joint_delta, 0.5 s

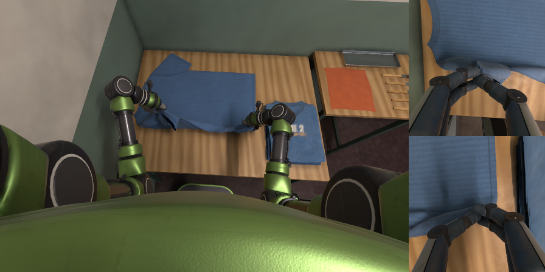R joints 8 -4 96 42 -86 74, 487 -200 89, 26 0 -97, 1 -100 0, 0, tips 0 -2 140, 12 2 143, -12 6 144. L joints 15 -1 111 43 -105 84, 479 249 193, 21 1 -98, 1 -100 -1, 0, tips 0 3 141, 12 -4 144, -12 -4 144. Torso joints 768. Base. Camera 88 4 947, 35 3 -94, 7 -100 0

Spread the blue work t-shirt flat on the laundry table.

R500500556499458537500t500514492i500489494m500486494 L500515541512458541500t500485491i500513493m500514493 T466 B500500500
